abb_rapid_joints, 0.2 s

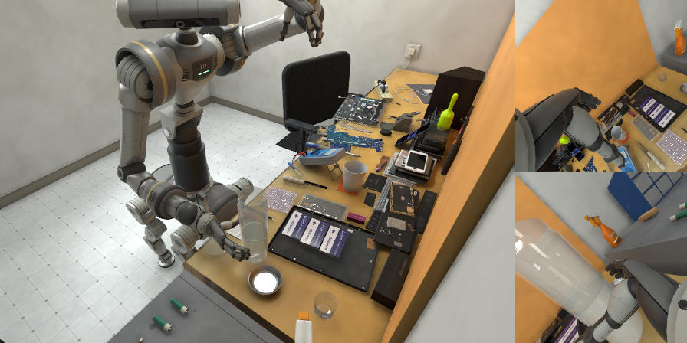R joints 3 16 6 105 64 -7 42, 592 -271 96, 76 64 -5, 65 -76 0, 81, tips 13 -22 96, 18 101 97, 3 102 98, -10 102 95, -24 98 78. L joints 126 25 -60 104 79 -115 72, 537 40 536, 0 0 -100, -100 0 0, 81, tips 13 10 103, 18 -89 104, 3 -89 105, -11 -90 102, -24 -88 86. Torso joints 211. Camera 957 -699 744, -48 63 -61, 80 60 -2
T_ROB_R: MoveAbsJ [2.6,16.4,6.3,104.8,63.7,-6.7,42.1], vmax, fine, tool0;
T_ROB_R: g_MoveTo 80.6;
T_ROB_R: Set_thumb [12.6,-22.3,96.4];
T_ROB_R: Set_index [17.5,101.2,96.7];
T_ROB_R: Set_middle [3.5,102.0,98.1];
T_ROB_R: Set_ring [-10.5,102.4,94.9];
T_ROB_R: Set_little [-23.7,98.1,77.8];
T_ROB_L: MoveAbsJ [125.6,24.7,-59.8,103.8,78.5,-115.2,72.1], vmax, fine, tool0;
T_ROB_L: g_MoveTo 80.6;
T_ROB_L: Set_thumb [12.6,10.3,103.3];
T_ROB_L: Set_index [17.7,-89.0,104.3];
T_ROB_L: Set_middle [3.3,-89.5,105.3];
T_ROB_L: Set_ring [-10.5,-90.1,102.1];
T_ROB_L: Set_little [-23.6,-87.9,85.7];
Set_torso [211.1];

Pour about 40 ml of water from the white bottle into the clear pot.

T_ROB_R: MoveAbsJ [5.3,13.2,6.3,103.3,61.0,-8.4,41.4], vmax, fine, tool0;
T_ROB_R: Set_thumb [12.5,-22.5,96.2];
T_ROB_R: Set_index [17.5,102.0,96.8];
T_ROB_R: Set_middle [3.5,101.9,98.2];
T_ROB_R: Set_ring [-10.5,102.3,95.0];
T_ROB_R: Set_little [-23.5,99.2,76.7];
